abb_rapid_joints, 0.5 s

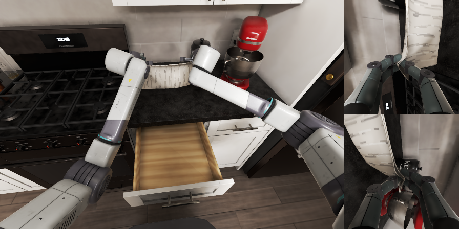R joints 69 35 -66 93 16 -66 65, 793 -209 1141, 88 -7 -47, 47 -4 88, 0, tips 0 -6 146, 12 5 147, -12 5 147. L joints 48 -6 -25 84 -1 -65 15, 794 52 1141, 86 -23 -46, -45 12 -89, 0, tips 0 4 146, 12 -7 147, -12 -8 148. Torso joints 305. Camera 117 -11 1484, 68 -9 -73, -12 -99 1
T_ROB_R: MoveAbsJ [68.5,35.4,-66.4,92.7,15.7,-65.5,64.7], vmax, fine, tool0;
T_ROB_R: g_MoveTo 0.0;
T_ROB_R: Set_thumb [0.0,-5.8,145.7];
T_ROB_R: Set_index [11.5,5.2,147.0];
T_ROB_R: Set_middle [-11.5,4.9,147.5];
T_ROB_L: MoveAbsJ [47.6,-6.1,-24.9,83.8,-0.5,-64.6,14.8], vmax, fine, tool0;
T_ROB_L: g_MoveTo 0.0;
T_ROB_L: Set_thumb [0.0,4.2,146.4];
T_ROB_L: Set_index [11.5,-6.7,147.3];
T_ROB_L: Set_middle [-11.5,-7.9,147.5];
Set_torso [304.8];

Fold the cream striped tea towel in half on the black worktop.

T_ROB_R: MoveAbsJ [68.5,35.5,-66.3,92.8,15.6,-65.5,64.7], vmax, fine, tool0;
T_ROB_R: Set_thumb [0.0,25.3,124.7];
T_ROB_R: Set_index [11.5,-19.6,132.8];
T_ROB_R: Set_middle [-11.5,-21.8,132.1];
T_ROB_L: Set_thumb [0.0,-13.1,137.2];
T_ROB_L: Set_index [11.5,6.8,141.1];
T_ROB_L: Set_middle [-11.5,6.5,141.2];
